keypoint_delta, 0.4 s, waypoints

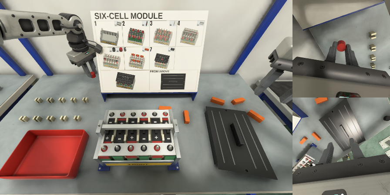R 320 215 201, 0 100 0, 87 0 -49, 44. L -264 344 461, 0 100 1, -49 1 -87, 23. Base. Head 0 49. Camera 432, 0 75 66, 100 0 0

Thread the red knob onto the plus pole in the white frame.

R499500499501499502501499501 L489464410505500506496501489 B499500500 E498499
